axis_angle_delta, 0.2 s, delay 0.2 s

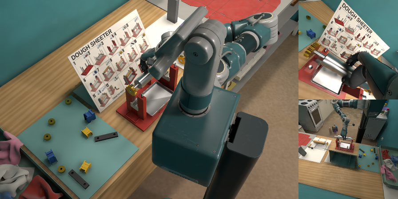R 329 -380 201, -10 3 -99, 96 -28 -10, 35, tips 15 18 125, 25 68 126, 7 69 125, -10 43 56, -22 42 51. Base. Camera -39 460 1220, 25 -55 -80, -91 -41 0

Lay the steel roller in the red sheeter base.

position: -0.1 0.1 -0.7; rotation: -0.45 0.39 -0.80 0.9; gripper: 2.1; thumb: 0.4 4.0 -1.4; index: -0.4 -2.1 -0.8; middle: -0.1 -2.0 -0.8; ring: 0.0 -0.1 0.0; little: 0.1 -0.1 0.1
base: 0.0 0.0 0.0
